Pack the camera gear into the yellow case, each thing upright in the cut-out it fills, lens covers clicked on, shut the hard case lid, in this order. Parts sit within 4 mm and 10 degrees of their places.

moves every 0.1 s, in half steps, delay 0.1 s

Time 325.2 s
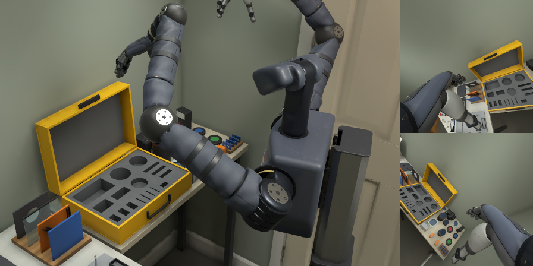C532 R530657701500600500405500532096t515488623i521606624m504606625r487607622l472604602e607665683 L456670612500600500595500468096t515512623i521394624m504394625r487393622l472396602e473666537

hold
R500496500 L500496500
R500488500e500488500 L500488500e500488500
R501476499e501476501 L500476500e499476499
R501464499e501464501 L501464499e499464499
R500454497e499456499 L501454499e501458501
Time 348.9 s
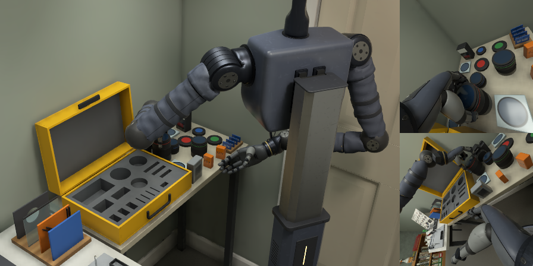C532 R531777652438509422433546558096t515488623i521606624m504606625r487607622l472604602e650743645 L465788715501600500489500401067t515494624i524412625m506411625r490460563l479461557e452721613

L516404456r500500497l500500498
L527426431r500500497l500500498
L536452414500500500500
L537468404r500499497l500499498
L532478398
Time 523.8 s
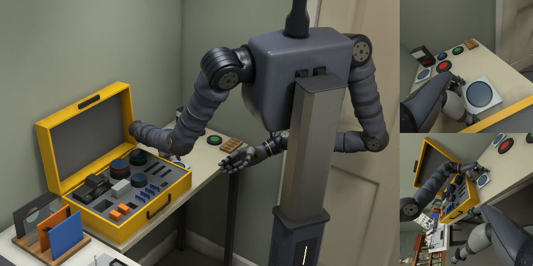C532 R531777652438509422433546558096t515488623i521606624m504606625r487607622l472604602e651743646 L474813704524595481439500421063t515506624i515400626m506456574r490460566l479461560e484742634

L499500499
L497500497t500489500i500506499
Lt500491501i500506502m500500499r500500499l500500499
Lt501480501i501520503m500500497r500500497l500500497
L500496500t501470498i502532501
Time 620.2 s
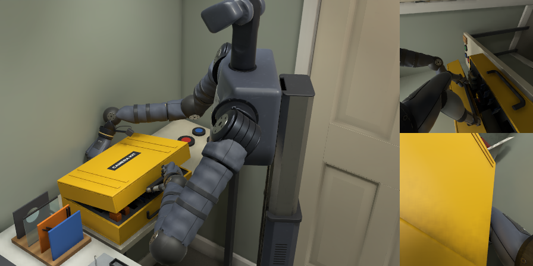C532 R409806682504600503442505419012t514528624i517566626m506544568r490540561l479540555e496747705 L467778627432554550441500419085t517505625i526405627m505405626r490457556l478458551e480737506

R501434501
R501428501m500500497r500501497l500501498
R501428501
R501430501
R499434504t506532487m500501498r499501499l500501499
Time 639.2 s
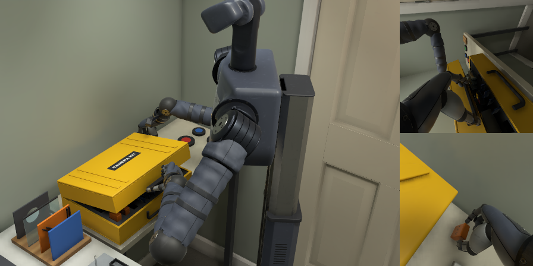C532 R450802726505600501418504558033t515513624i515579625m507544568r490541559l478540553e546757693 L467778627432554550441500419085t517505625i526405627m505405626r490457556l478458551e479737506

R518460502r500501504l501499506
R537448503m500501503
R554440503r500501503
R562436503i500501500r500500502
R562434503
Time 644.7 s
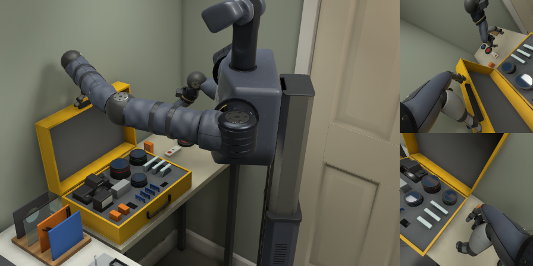C532 R479773691514591462413530540035t515512624i515581625m507544574r490541566l479539559e569748689 L405723675473594521441501419096t515515622i523392624m506393625r490459565l479461559e445682583

R508514400466490494500 L499474499m500501500
R509514401467490496500 L500468497500498500500e499474496
R508514402470490496500e507500479 L503470492501496499500t500499500
R508514411473492496500e510494499 L513486470504488496500
R510512422476492496500e509496494 L526504449507480493500
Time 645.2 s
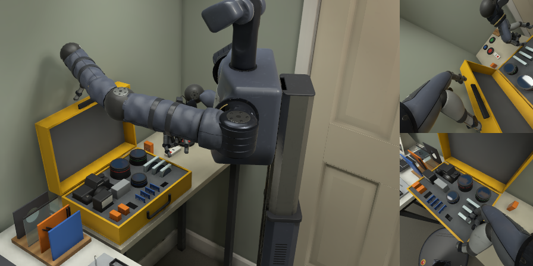C532 R482776664522576439412543521035t515512624i515581625m507544574r490541566l479539559e570749683 L406716672473594520445502417096t515512623i524394624m506393625r490459566l479461559e443678577

R509512424476492496500e507498490 L529514435507476490500
R509514412473492496500e507494499 L524518431509472489500
R513516405473492496500e508494500 L517522432511470489500
R516516403470492496500e506496503 L507522436513468487500
R517518401470492496500e504502490 L499522439511468486500
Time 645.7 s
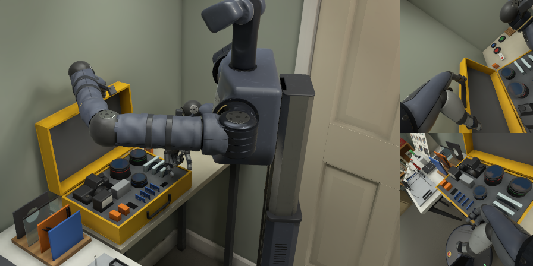C532 R485779639531558425413549503035t515512624i515581625m507544574r490541566l479539559e572748682 L411721655476595522470514406096t515512623i524394624m506394625r490459566l479461559e439681548

R519518400473492496500e500504494 L492522441510468487500
R518518398473492496500e496506493 L490524442510468487500
R519518400473492496500e489506500 L488524442510468487500
R519520400472492497500e486510494 L488524442510468487500
R519522403472492497500e479514498 L489524441511468489500
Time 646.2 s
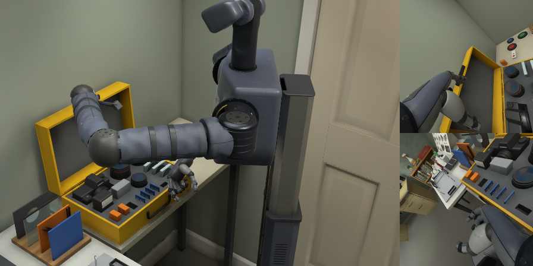C532 R491783612539536415416551483035t515512624i515581625m507544574r490541566l479539559e570750680 L408727639480595525501526403096t515512623i524394624m506394625r490459566l479461559e442681529

R520522401473492496500e476518490 L489524441511468489500
R520524401473492496500e468520490 L489524441510468487500
R517526404475492497500e462522490 L490524439510468487500e524514445
R513526422480494497500e459520498 L492526438510468487500
R510524442486496497500e465518496 L492528438510468487500
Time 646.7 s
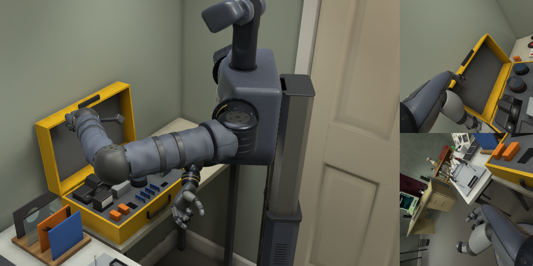C532 R496789586547514413420548464035t515512624i515581625m507544574r490541566l479539559e560756678 L405734622482594529533533412096t515512623i524394624m506394625r490459566l479461559e448684513

R506522463490498499500e475512497 L492528438510466487500
R500516480494500500500e482508498 L493528436510466487500
R499510493497500500500 L493526436510468490500
L495528435510468490500
L495530435510468487500
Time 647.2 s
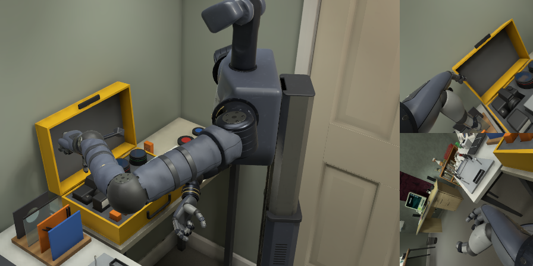C532 R497792581548509413421547461035t515512624i515581625m507544574r490541566l479539559e556758678 L404740607483593532558536427096t515512623i524394624m506394625r490459566l479461559e456693502

L495530435510468487500
L496532434511466489500
L496534434511466489500
L498536432510468487500
L498536435509470489500
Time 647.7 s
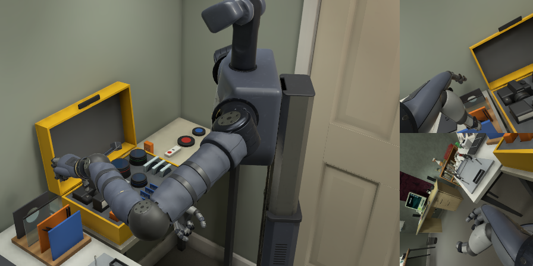C532 R497792581548509413421547461035t515512624i515581625m507544574r490541566l479539559e556758678 L402749589483591537581534453096t515512623i524394624m506394625r490459566l479461559e469703491

L497534446509474492500
L499530459506480494500
L499526473503486494500
L499520484501492496500
L500510494
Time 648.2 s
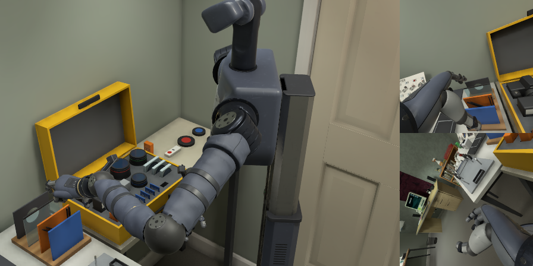C532 R497792581548509413421547461035t515512624i515581625m507544574r490541566l479539559e556758678 L402758577482591539591530472096t515512623i524394624m506394625r490459566l479461559e478709486

L501502499
hold
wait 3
L499498501
R500500497
L499500501
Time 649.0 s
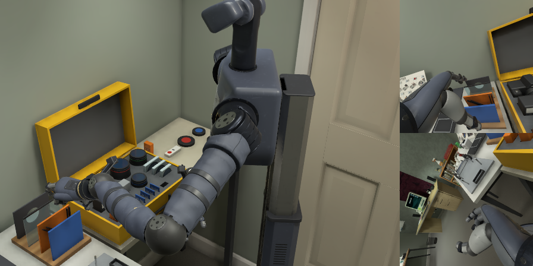C532 R497792581548509413421547461035t515512624i515581625m507544574r490541566l479539559e556758678 L402758577482591539591530472096t515512623i524394624m506394625r490459566l479461559e479709486

hold
hold
hold
R500496500 L501496501e499492499
R500486500e499486501 L501484501e499480499
R500470500e499470501 L500468500e500468500
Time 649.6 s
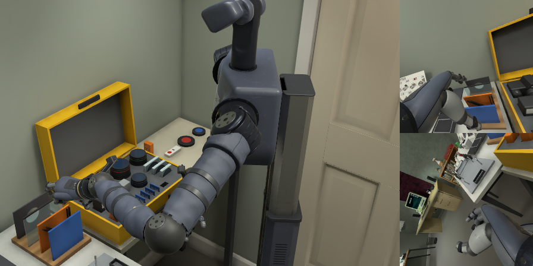C532 R497792580548509413421547461035t515512624i515581625m507544574r490541566l479539559e556757678 L402757578482591539591530472096t515512623i524394624m506394625r490459566l479461559e478709487

R501456501e501458501 L500456500e500458500
R501448501e501456501 L500450500e499452499
R500450500e501458501 L500450500e500454497
R500458500e500460500 L500458500e501458499
R500472500e497460497 L500472500e501466501
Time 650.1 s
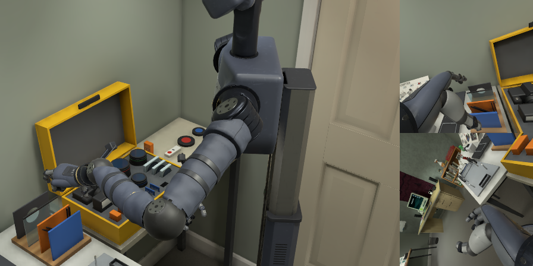C532 R497778581548509413421547461035t515512624i515581625m507544574r490541566l479539559e556745678 L402744578482591539591530472096t515512623i524394624m506394625r490459566l479461559e478696486

Le501482501
hold
hold
hold
hold
B499500499
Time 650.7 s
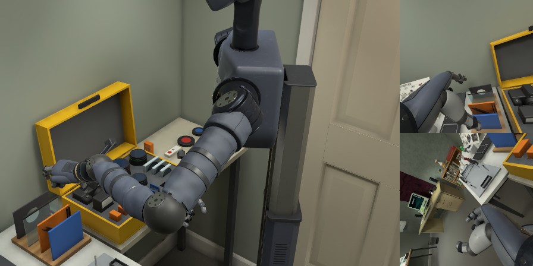C532 R497777581548509413421547461035t515512624i515581625m507544574r490541566l479539559e556742678 L402743577482591539591530472096t515512623i524394624m506394625r490459566l479461559e478694486

B494500492
B484500479
B473501468
L508494506 B463501461
B455501453
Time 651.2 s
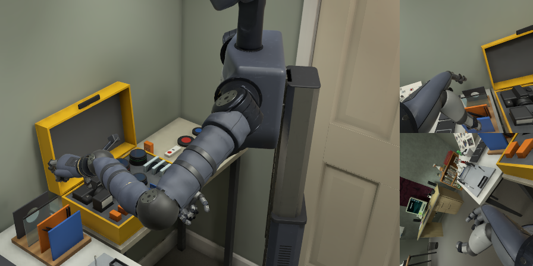C532 R502777584540509409417547469035t515512624i515581625m507544574r490541566l479539559e575742675 L407743590486591540588529463096t515512623i524394624m506394625r490459566l479461559e475694493

R506498500 B449502443
B446502435
L500500500 B444502432
B444502431
B447502432
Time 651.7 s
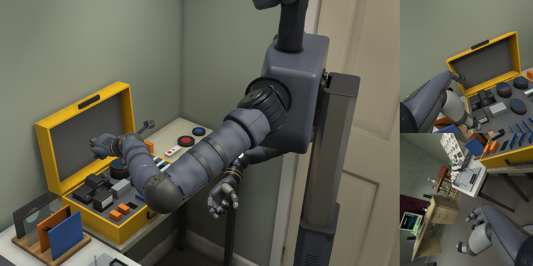C532 R526777590516509402412547490035t515512624i515581625m507544574r490541566l479539559e619742659 L436743618496591542577530443096t515512623i524394624m506394625r490459566l479461559e478694508

B452502438
B458501446
B467500458
B477500470
L494504500 B488499482
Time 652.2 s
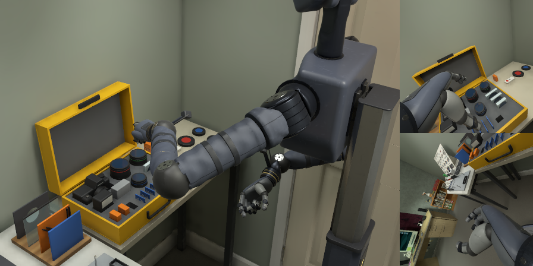C532 R546777589496509400412546507035t515512624i515581625m507544574r490541566l479539559e648742641 L464742635504591542564530429096t515512623i524394624m506394625r490459566l479461559e481694519

L494504500 B498499490
R496500501 B506499485
L494502503 B513499472
L497500506500500500500 B519498457
B525498447
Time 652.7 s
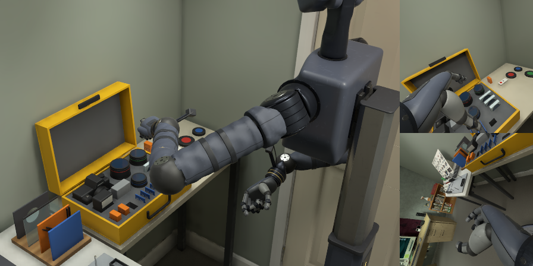C532 R544777593490509401413547514035t515512624i515581625m507544574r490541566l479539559e649742639 L465742645507590542559530425096t515512623i524394624m506394625r490459566l479461559e473694530

B530498439
B533497432
L500502503 B535497426
B537497426
R501500501 B537497427
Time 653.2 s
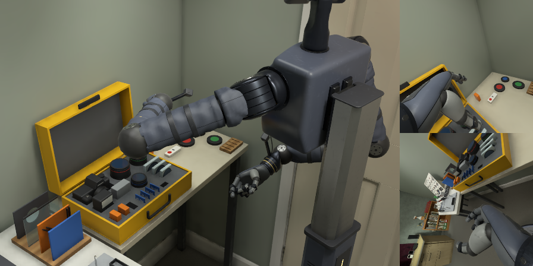C532 R535777615468509406418547532035t515512624i515581625m507544574r490541566l479539559e648742637 L469742683517590539540530414096t515512623i524394624m506394625r490459566l479461559e454694566

B535497428
R501500501 B532497433
B529498442
B524498452
B519498463
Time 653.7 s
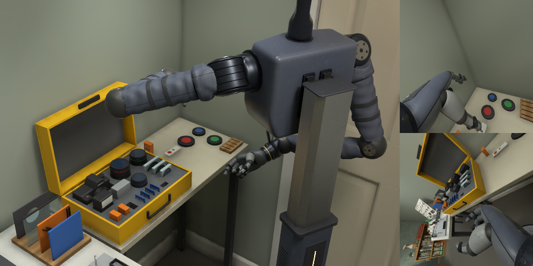C532 R531777645443509418430547554035t515512624i515581625m507544574r490541566l479539559e644742635 L486743729527591533515530406096t515512623i524394624m506394625r490459566l479461559e438694623

L500498494 B512499475
B506499490
R500500494 L496498493
L497496494
hold
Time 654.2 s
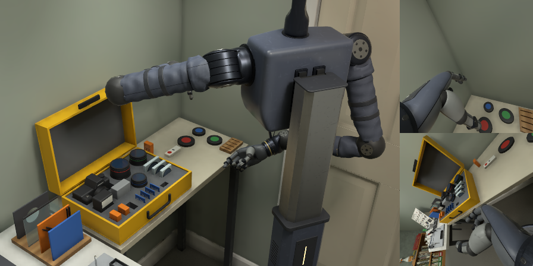C532 R531777652439509422433547558035t515512624i515581625m507544574r490541566l479539559e644742635 L491743737528591532510530405096t515512623i524394624m506394625r490459566l479461559e437694631

L501500501
hold
hold
hold
hold
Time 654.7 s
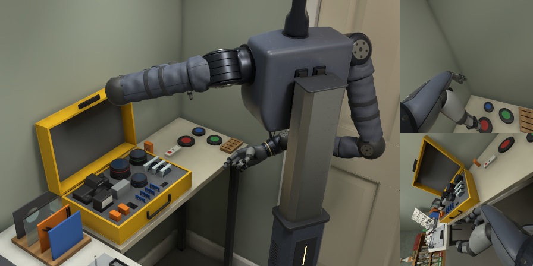C532 R531777652438509422433547558035t515512624i515581625m507544574r490541566l479539559e644742635 L491743738529590532510530405096t515512623i524394624m506394625r490459566l479461559e437694632

B500500500
hold
hold
hold
hold
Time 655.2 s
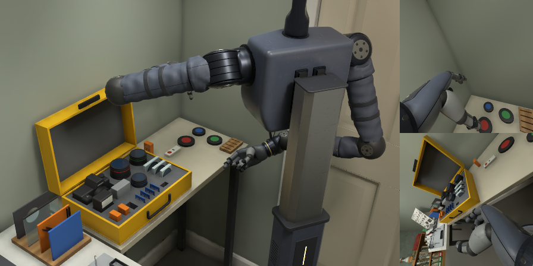C532 R531777652438509422433547558035t515512624i515581625m507544574r490541566l479539559e644742635 L491743738529590532510530405096t515512623i524394624m506394625r490459566l479461559e437694632

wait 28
Lm500501500
Li497500500m499515500
Li494500499m498547485
Li493500499m499555465
Li495500499m501541454
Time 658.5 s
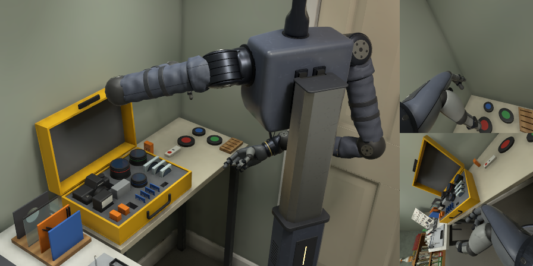C532 R531777652438509422433547558035t515512624i515581625m507544574r490541566l479539559e644742635 L491743738529590532510530405085t515512623i519396625m504428618r490459566l479461559e437694632

Li497497499m502517465
Lm501505483
hold
hold
hold
L497504500497496503500t500492502i500503501
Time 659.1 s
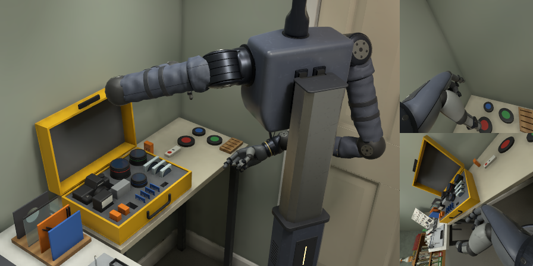C532 R531777652438509422433547558035t515512624i515581625m507544574r490541566l479539559e644742635 L491743738529590532510530405071t515512623i515395624m506457575r490459566l479461559e437694632

L493510499493490507500t500483501i500512501
L487522496487482510500t500484501i500512501
L479532496484478513500t500488500i500511500
L473538493482476515500t500494500i500511500
L469544491482474515500t500493500i500511500
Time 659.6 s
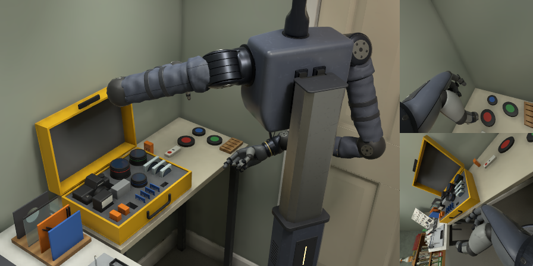C532 R531777652438509422433547558035t515512624i515581625m507544574r490541566l479539559e644742635 L487748737517595526521522405046t515494624i515410626m506457575r490459566l479461559e439697635

L468548493482474515500t500494500i500504500
L465550493482474515500t500499500
L465550493482474515500t500493500i500506500m500500499r500500499l500500499
L463554491482476515500t500498500i500503500r500501500l501500500e515514527
L460556491482476515500t500493499i500508499m500500499r500500499
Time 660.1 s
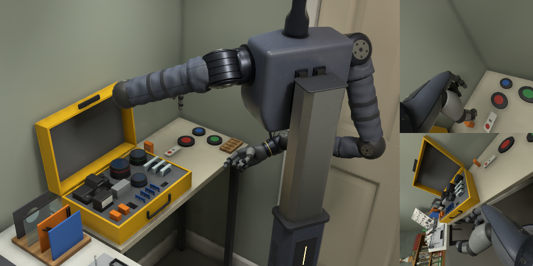C532 R531777652438509422433547558035t515512624i515581625m507544574r490541566l479539559e644742635 L477761734499599511541510409033t515486624i515420626m506457574r490459566l478461559e443701641

L459556493482474515500t500502500i500499500m500500501r500500501l500500501
L459558490482474515500m500500501
L458560488482476515500
L456560490482476515500
L455562491482474515500
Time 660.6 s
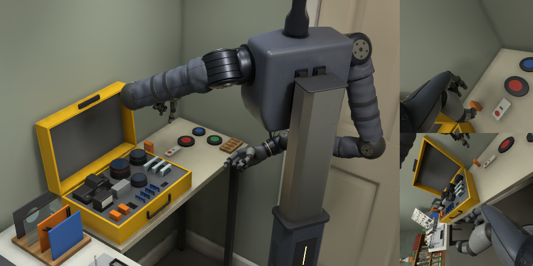C532 R531777652438509422433547558035t515512624i515581625m507544574r490541566l479539559e644742635 L465777730485599491560502420033t515487624i515420626m506457575r490460567l478461560e449708648

L453564490483474517500e532522536
L455564488483476517500e534520537
L459554493486480514500
L469544494487484510500
L477530494491488506500
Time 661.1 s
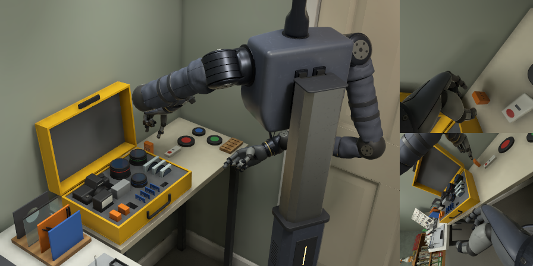C532 R531777652438509422433547558035t515512624i515581625m507544574r490541566l479539559e644742635 L453793727476593472576500435033t515487624i515420626m506457575r490460567l478461560e458713656

L486518497496492504500
L493508499
hold
hold
hold
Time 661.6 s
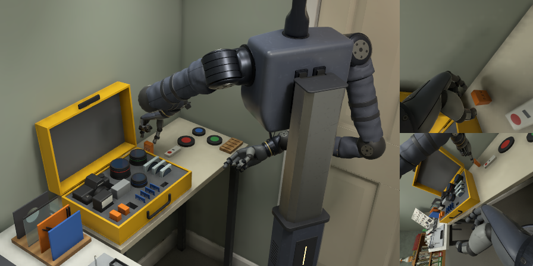C532 R531777652438509422433547558035t515512624i515581625m507544574r490541566l479539559e644742635 L450797726475592468579500439033t515487624i515420626m506457575r490460567l478461560e460715658

L500508500499498501500
L501518501499496501500
L501530501
L500534500
L501528499
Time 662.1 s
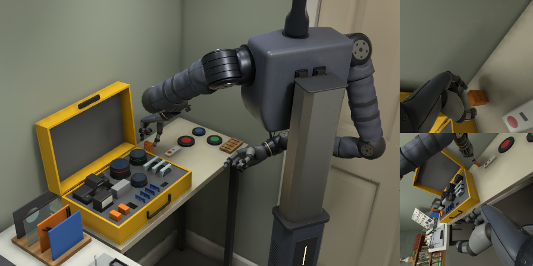C532 R531777652438509422433547558035t515512624i515581625m507544574r490541566l479539559e644742635 L450802727476591467580500440033t515487624i515420626m506457575r490460567l478461560e464717659

L500514500
hold
hold
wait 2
Le511520489
L501500501e520534477
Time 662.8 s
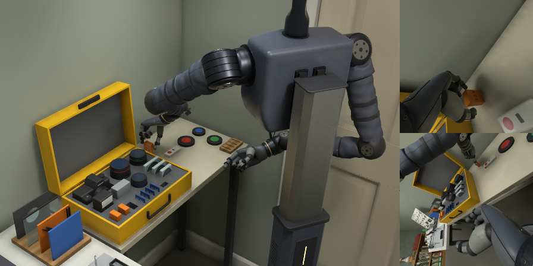C532 R531777652438509422433547558035t515512624i515581625m507544574r490541566l479539559e644742635 L450804727475591467580500440033t515487624i515420626m506457575r490460567l478461560e465718660

Le523536477
Le524534479
Le527534479
Le528532480
Le531530483
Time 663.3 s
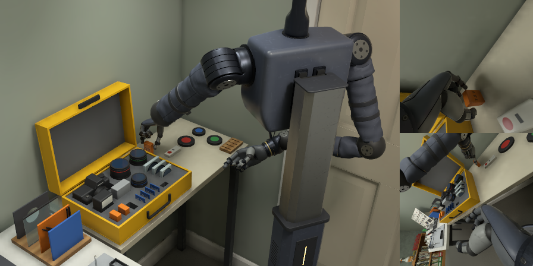C532 R531777652438509422433547558035t515512624i515581625m507544574r490541566l479539559e644742635 L451804727476591467580500440033t515487624i515420626m506457575r490460567l478461560e472729653

Le534530486
Le537528486
Le540526489
Le542524492
Le544522493
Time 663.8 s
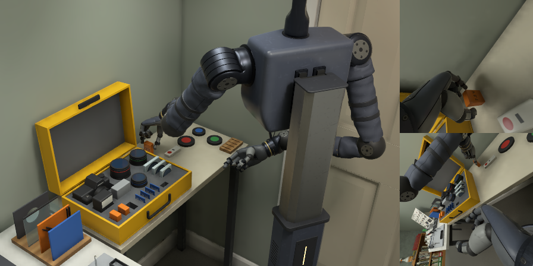C532 R531777652438509422433547558035t515512624i515581625m507544574r490541566l479539559e644742635 L451804727476591467580500440033t515487624i515420626m506457575r490460567l478461560e483736650

Le544520496
Le541516499
L500500500500500503500
L500500497
hold
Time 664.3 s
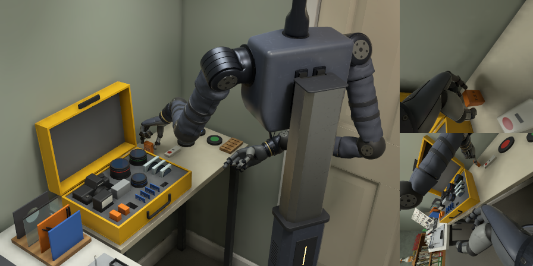C532 R531777652438509422433547558035t515512624i515581625m507544574r490541566l479539559e644742635 L451804727475591467580500440033t515487624i515420626m506457575r490460567l478461560e490739649

hold
hold
Lt500493500i500507500
Lt500487500i500512500
Li500513500
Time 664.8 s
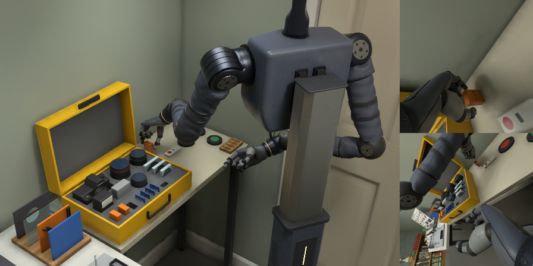C532 R531777652438509422433547558035t515512624i515581625m507544574r490541566l479539559e644742635 L451804726475591467580500440025t515481624i515426626m506457575r490460567l478461560e490739649

Lt500489500i500513500
Lt500494499i501509498m500500499r500500499l501500499
Lt502481495i503520493m500500497r500500497l501500497
Lt503470489i505530487
Lt503468489m500500497r500500497l501500497
